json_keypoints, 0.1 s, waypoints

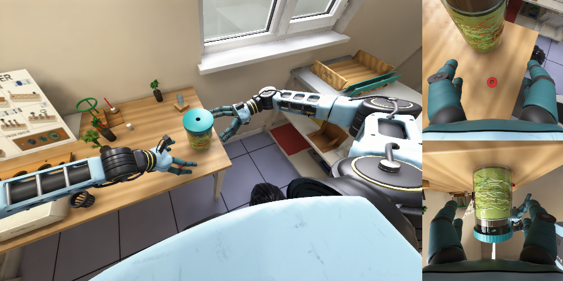R 456 -194 97, 5 92 -38, -100 6 1, 112, tips 19 -66 131, 19 66 131, -19 66 131, -19 -66 131. L 389 -9 71, 26 -62 -74, -93 -38 0, 112, tips 18 66 131, 19 -66 131, -19 -65 132, -19 66 131. Base. Camera 118 -27 558, 51 -20 -84, -37 -93 0
{"right": {"points": [449.8, -304.9, 142.5, 521.6, -197.9, 96.4, 390.1, -190.1, 97.8], "thumb": [18.6, -66.3, 131.0], "index": [18.6, 65.8, 131.3], "middle": [-18.6, 66.2, 131.1], "ring": [-18.6, -65.8, 131.4]}, "left": {"points": [358.1, 65.0, 159.8, 327.7, -34.1, 70.4, 449.7, 15.5, 71.0], "thumb": [18.4, 65.8, 131.2], "index": [18.6, -65.9, 130.9], "middle": [-18.6, -65.1, 131.5], "ring": [-18.6, 65.7, 131.1]}, "base": [0.0, 0.0, 0.000]}

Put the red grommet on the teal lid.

{"right": {"points": [450.0, -305.5, 141.7, 521.8, -198.1, 96.2, 390.3, -190.9, 96.6], "thumb": [18.6, -66.5, 130.9], "index": [18.6, 65.8, 131.4], "middle": [-18.6, 66.7, 130.8], "ring": [-18.6, -65.7, 131.4]}, "left": {"points": [358.7, 64.5, 150.5, 332.7, -32.0, 60.6, 444.7, 13.4, 60.8], "thumb": [18.4, 53.8, 131.2], "index": [18.6, -53.8, 130.9], "middle": [-18.6, -54.1, 131.5], "ring": [-18.6, 53.7, 131.1]}, "base": [-0.1, -0.8, 0.000]}
